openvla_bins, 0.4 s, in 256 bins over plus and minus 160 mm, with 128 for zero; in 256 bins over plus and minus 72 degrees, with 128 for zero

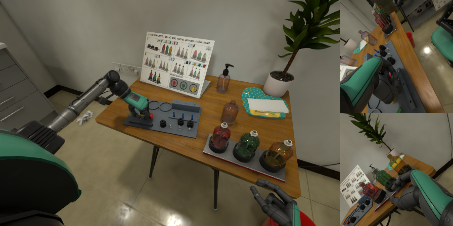R 262 221 446, -50 -48 72, 86 -40 33, 15, tips 15 32 124, 23 61 125, 6 62 125, -10 40 66, -22 39 60. L -130 27 704, 6 70 71, -96 -15 23, 0, tips 17 -37 106, 19 -52 108, 7 -44 68, -10 -41 60, -21 -40 55. Base. Head 27 39. Camera 1303, -5 -70 -71

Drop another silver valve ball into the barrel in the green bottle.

128 128 128 128 128 128 40 128 128 128 128 128 128 128 128 128 128 128 128 128 128 128 180 127 95 128 128 128 0 128 128 128 128 128 128 128 128 128 128 128 128 128 128 128 128 128 128 128 128
